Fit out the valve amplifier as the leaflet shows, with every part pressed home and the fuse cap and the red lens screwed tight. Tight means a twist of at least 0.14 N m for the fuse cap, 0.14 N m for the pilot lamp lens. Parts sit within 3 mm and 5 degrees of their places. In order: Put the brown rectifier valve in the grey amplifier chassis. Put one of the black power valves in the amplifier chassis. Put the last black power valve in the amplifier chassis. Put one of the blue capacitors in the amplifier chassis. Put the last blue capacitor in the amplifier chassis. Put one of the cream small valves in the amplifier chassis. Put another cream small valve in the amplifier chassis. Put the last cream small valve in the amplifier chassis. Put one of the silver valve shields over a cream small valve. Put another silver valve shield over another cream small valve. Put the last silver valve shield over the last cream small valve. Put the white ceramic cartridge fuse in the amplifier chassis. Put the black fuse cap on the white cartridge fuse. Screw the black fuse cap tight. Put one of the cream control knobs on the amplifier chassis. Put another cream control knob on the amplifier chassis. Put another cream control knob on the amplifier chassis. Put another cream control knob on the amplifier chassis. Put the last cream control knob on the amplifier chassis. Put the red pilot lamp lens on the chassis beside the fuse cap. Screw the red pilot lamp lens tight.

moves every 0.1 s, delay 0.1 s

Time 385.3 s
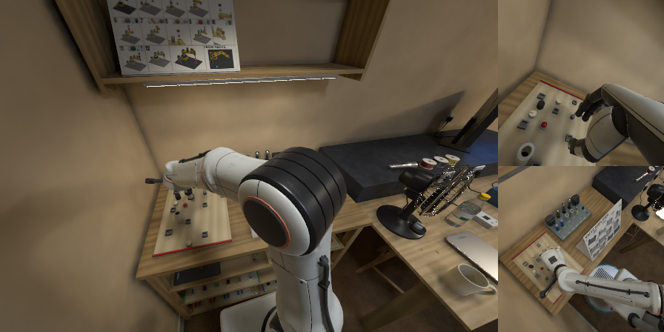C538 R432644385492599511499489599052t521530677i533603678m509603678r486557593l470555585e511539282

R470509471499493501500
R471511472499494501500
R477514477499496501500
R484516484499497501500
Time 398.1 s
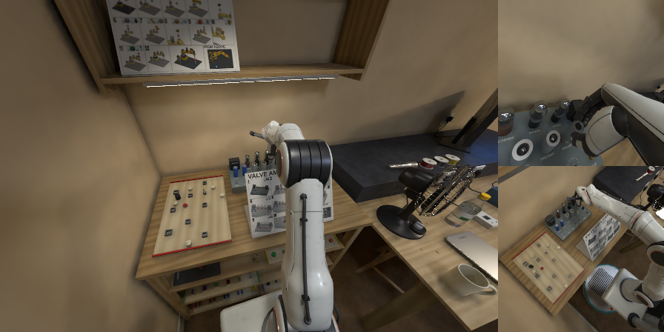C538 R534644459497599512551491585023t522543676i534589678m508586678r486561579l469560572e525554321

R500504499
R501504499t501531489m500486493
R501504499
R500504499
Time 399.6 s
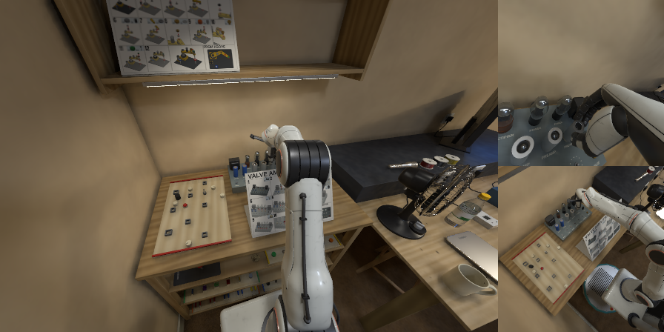C538 R534648458497599512551491585023t522543676i534589678m509586678r486561579l469560572e525555322

R500501499
R500501499
R500502499
R500503499
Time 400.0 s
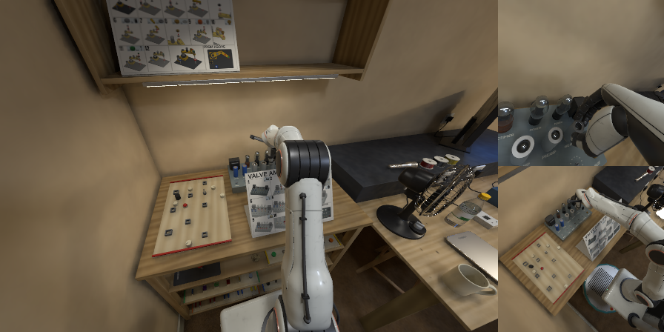C538 R534649458497599512551491585023t522543676i534588678m509586678r486561579l469560572e525555322

R500503499
R500501499
R500501499
hold
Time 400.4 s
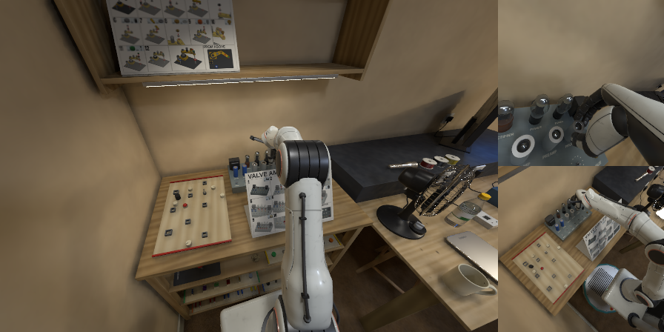C538 R535650458497599512551491585023t521543676i534588678m509586678r486561579l469560572e527555321

R500501498
R500501498
R500502499
R500502499
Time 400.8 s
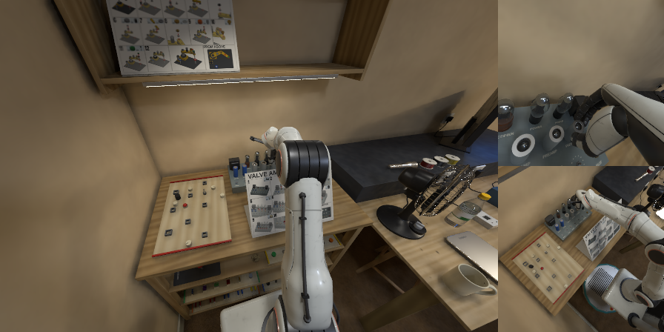C538 R534651458497599512551491585023t521543676i534588678m509586678r486561579l469560572e525555322

R500502499
R500502498t503531489
R500502498
R500503498
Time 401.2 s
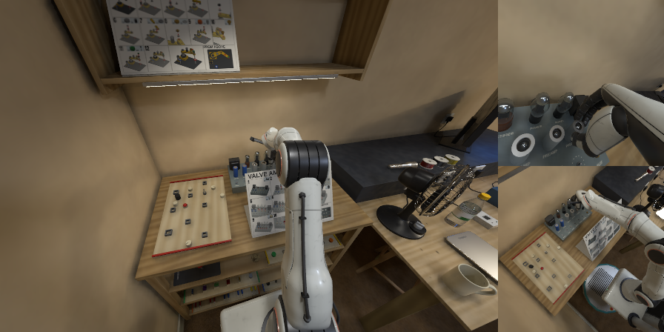C538 R534651459497599512551491585023t522543676i534589678m509586678r486561579l469560572e525555323

R500504499
R500505499
hold
R499506498
R500499499
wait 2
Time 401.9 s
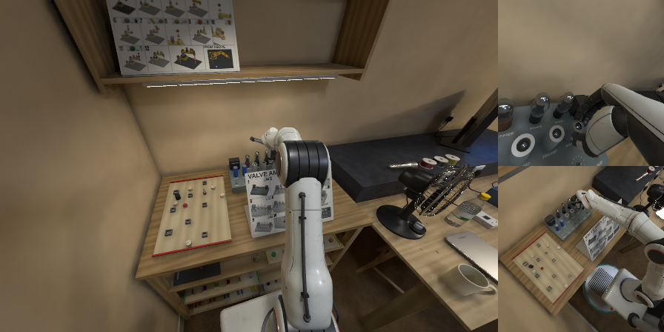C538 R534651459497599512552491585023t521543676i534589678m509586677r486561579l469560572e525556323

hold
hold
hold
R499499498
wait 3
R499498499
hold
hold
R500497499
hold
hold
Rt504531489i497483494m499485494
R499496498
hold
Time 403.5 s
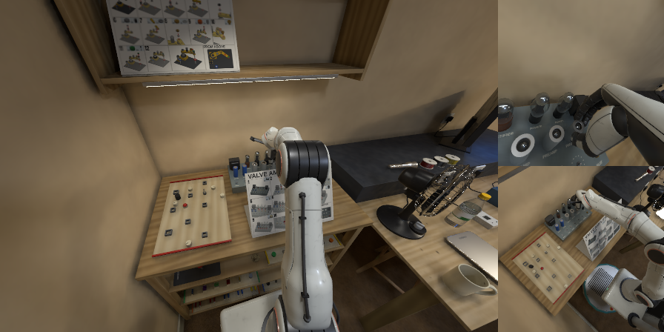C538 R536651458497599512552492585023t522544676i534589678m509587678r486561579l469560572e527555322

R500499499
hold
hold
hold
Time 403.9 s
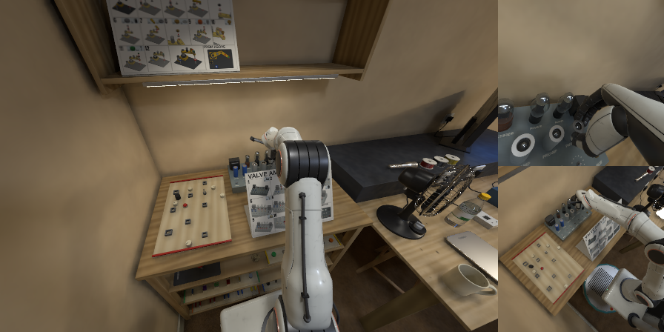C538 R534651459497599512551491585023t522543676i534589678m509586678r486561579l469560572e525555323

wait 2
R500498499
R500495499
R500493499
R500493499
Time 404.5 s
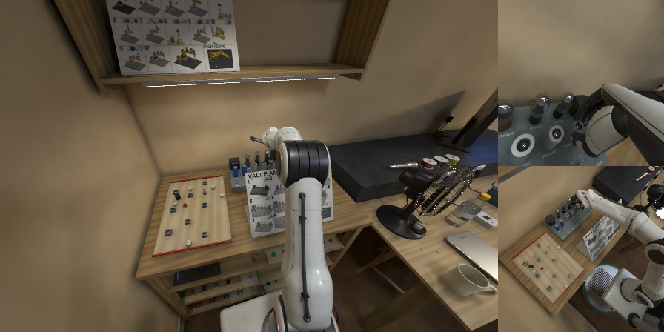C538 R534651459497599512551491585023t522543676i534589678m509586678r486561579l469560572e525555322

R499494499
R499494499
R500495499
hold
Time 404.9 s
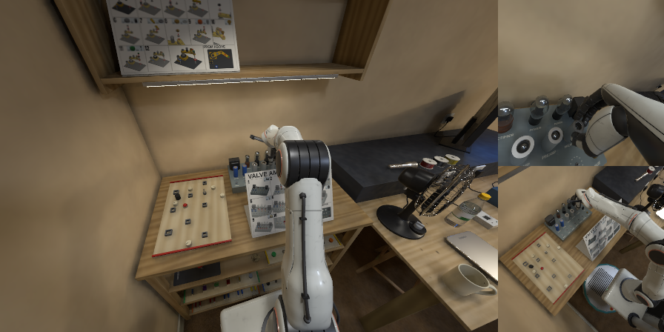C538 R534648459497599512551491585023t522543676i534589678m509586678r486561579l469560572e525555322

hold
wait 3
R500500498
hold
R501501499
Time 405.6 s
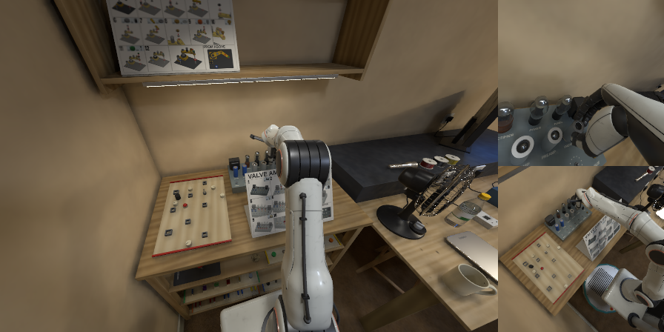C538 R534648458497599512551491585023t522543676i534589678m509586678r486561579l469560572e525555322

hold
R500501499
R500501499
R500502499
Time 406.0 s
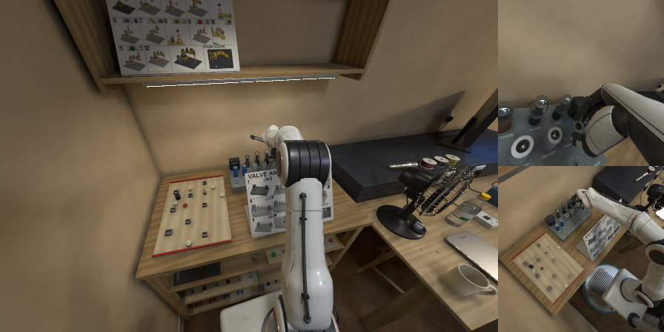C538 R534649458497599512551491585023t522543676i534589678m509586678r486561579l469560572e525555322

R500502499
R500501499
R500501499
R500501499
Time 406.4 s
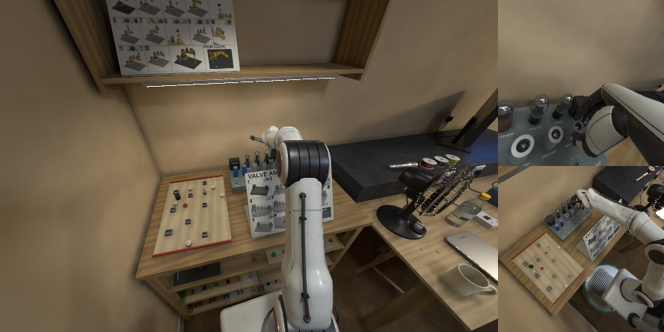C538 R534650458497599512551491585023t522543676i534589678m509586678r486561579l469560572e525555322

R500502499
hold
R500501498
R500501499
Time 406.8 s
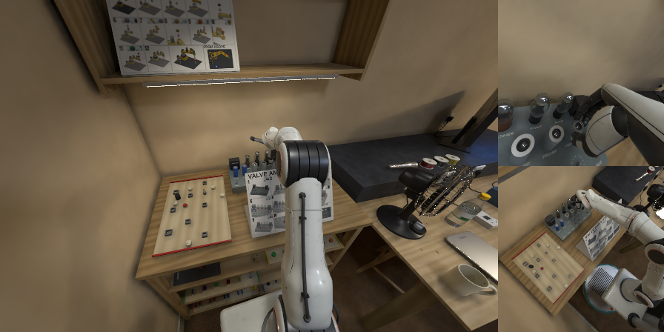C538 R534651458497599512551491585023t522543676i534589678m509586678r486561579l469560572e525555323

R500502499
hold
R500503498
R500503498
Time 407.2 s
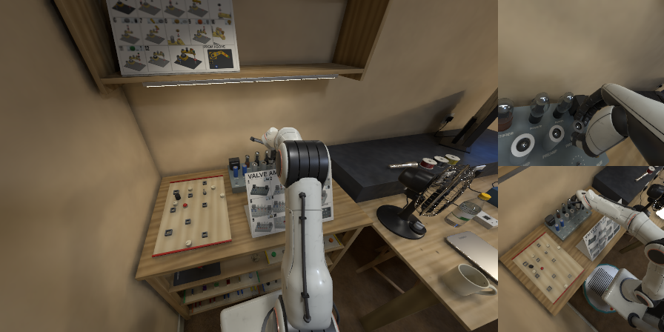C538 R534651459497599512551491585023t522544676i534589678m509586678r486561579l469560572e525555323

R500504498
R500505498
R500506498
R500507499
R500508498
hold
R500509498
R500510498
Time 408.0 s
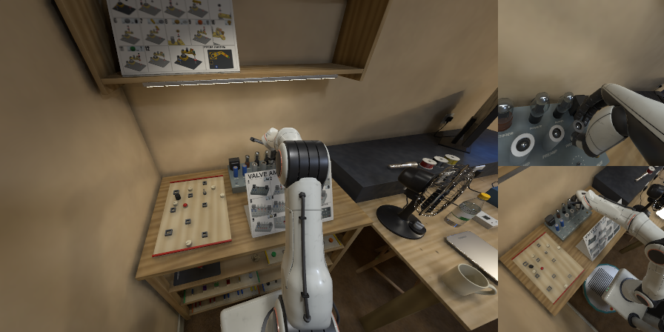C538 R536653459497599513551491586023t522544676i534589678m509586678r486561579l469560572e528557323

R500499500500500500500
R500499499
hold
R500500499500500500500
hold
